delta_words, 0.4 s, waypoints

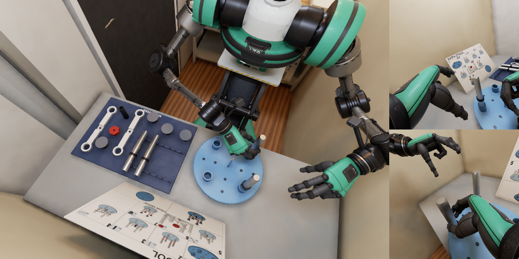R 237 667 272, 76 64 13, 16 0 -99, 21, tips 15 29 124, 24 66 125, 6 64 124, -10 43 56, -22 42 51. L 314 558 122, -58 81 -1, 62 45 64, 96, tips 15 12 123, 24 -105 124, 6 -106 125, -10 -40 66, -22 -39 60. Base. Camera 804, 2 89 45, 100 -2 0

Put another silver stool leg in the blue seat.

R left 44 up 30 near 7 tipnear 3 ccw 2 tipleft 3 open 19t500488500i500511500m500512501r500499502l500499501 L right 0t500500500i500500500m500500500r500500500l500500500 B500500500
